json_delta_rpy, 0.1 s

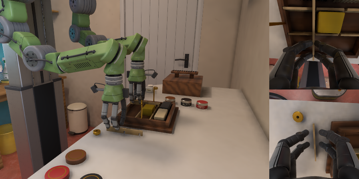R 464 -181 36, 0 0 -100, -6 100 0, 23, tips 19 -20 146, 18 20 147, -18 20 147, -18 -20 147. L 470 31 59, 0 0 -100, 6 -100 0, 0, tips 18 6 146, 18 -10 146, -18 -10 146, -18 7 146. Base. Camera 763 -740 333, -36 90 -26, 93 37 0

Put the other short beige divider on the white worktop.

{"right": {"position": {"x": -0.1, "y": 0.8, "z": 2.4}, "grip": 0.19}, "left": {"position": {"x": 0.7, "y": -0.6, "z": 2.0}}}
